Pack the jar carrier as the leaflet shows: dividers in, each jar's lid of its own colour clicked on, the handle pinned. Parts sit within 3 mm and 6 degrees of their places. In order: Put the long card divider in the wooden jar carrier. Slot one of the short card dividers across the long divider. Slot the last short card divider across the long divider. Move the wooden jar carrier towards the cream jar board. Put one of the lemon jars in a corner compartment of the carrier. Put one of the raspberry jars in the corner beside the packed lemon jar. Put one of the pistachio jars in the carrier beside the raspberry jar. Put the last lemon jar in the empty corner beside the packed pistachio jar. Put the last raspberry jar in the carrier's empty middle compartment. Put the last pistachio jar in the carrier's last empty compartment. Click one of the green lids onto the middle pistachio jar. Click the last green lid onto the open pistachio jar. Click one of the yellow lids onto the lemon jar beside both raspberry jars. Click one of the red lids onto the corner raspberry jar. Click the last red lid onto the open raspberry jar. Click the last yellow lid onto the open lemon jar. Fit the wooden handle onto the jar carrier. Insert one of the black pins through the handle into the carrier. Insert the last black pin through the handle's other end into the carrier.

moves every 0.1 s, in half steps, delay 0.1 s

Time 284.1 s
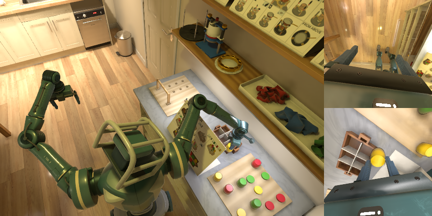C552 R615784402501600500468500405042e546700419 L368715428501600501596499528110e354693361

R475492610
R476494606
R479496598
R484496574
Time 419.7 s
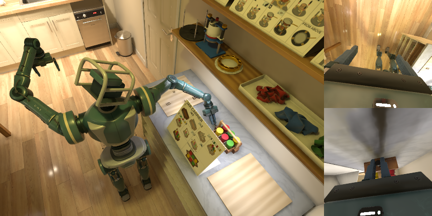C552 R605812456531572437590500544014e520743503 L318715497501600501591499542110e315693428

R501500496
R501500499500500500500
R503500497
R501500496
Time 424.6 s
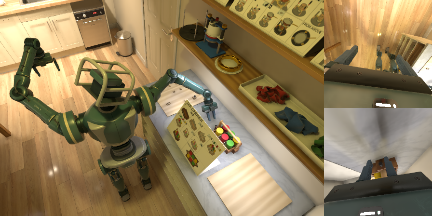C552 R601807466526584453593492536034e519730506 L318715497501600501591499542110e315693428

R465494583554522504500e503430500
R465492583554522504500e499436499
R464488587557520504500e498438496
R464486587557520504500
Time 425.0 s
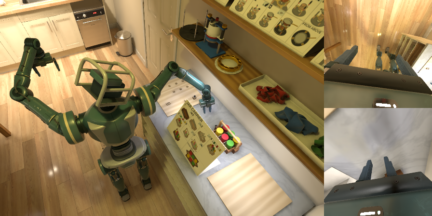C552 R594805483518597486597484516034e520715507 L318715497501600501591499542110e315693428

R464486584554520504500
R465486583554520504500
R466488581554520504500
R468486580554522504500
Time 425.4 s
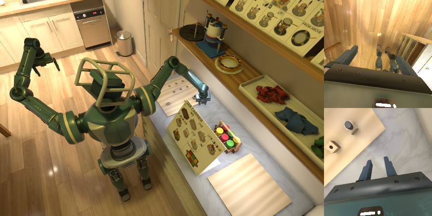C552 R585801503516595527599485492034e520701504 L318715497501600501591499542110e315693428

R466484581554522504500
R468482580554520504500
R473490568547516503500
R480500553537514502500
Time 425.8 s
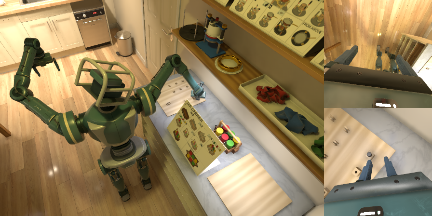C552 R578798520520579558596495474034e523696501 L318715497501600501591499542110e315693428

R487508531521508501500
R493510516510504501500
R497508506
hold
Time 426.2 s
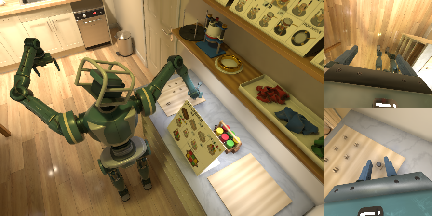C552 R576799526523570568595500468034e525697500 L318715497501600501591499542110e315693428

hold
hold
R499508501
R500518503
R500528503
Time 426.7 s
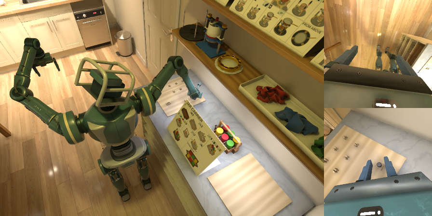C552 R576801527523570568595500468034e525698500 L318715497501600501591499542110e315693428

R501532501
R501528501
R501520501
R501510501
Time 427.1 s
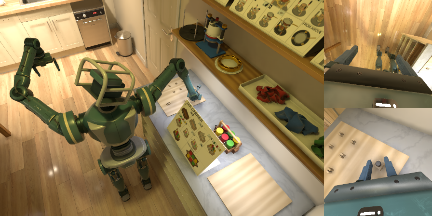C552 R576807527523570568595500468034e528702499 L318715497501600501591499542110e315693428

hold
hold
R500500500500500500466
hold
hold
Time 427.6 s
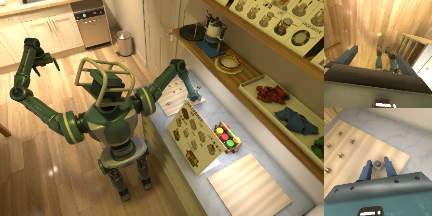C552 R576807527523570568595500468029e529703499 L318715497501600501591499542110e315693428

hold
hold
hold
R500498500
R501490499e500490497
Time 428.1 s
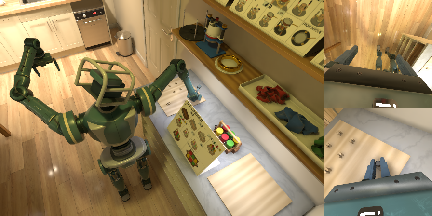C552 R576807527523570568595500468014e529703499 L318715497501600501591499542110e315693428

R501476499
R504458498
R510442501
R528428502
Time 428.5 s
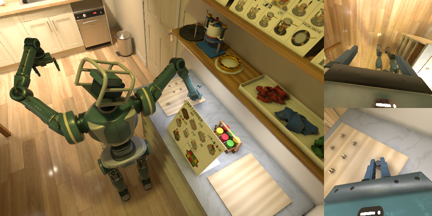C552 R577801527523570568595500468014e525697500 L318715497501600501591499542110e315693428

R544422506
R554422507
R554426507e497476492
R541442506
